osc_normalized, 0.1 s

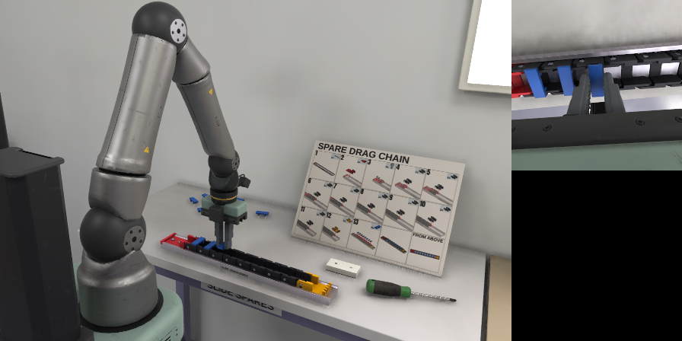R 379 -25 57, 0 0 -100, -3 -100 0, 15. Base. Camera -469 -567 603, 83 45 -32, 48 -88 2

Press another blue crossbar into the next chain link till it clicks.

[-0.002, -0.005, -0.004, 0.000, 0.000, 0.000, 1.00, 0.000, 0.000, 0.000]
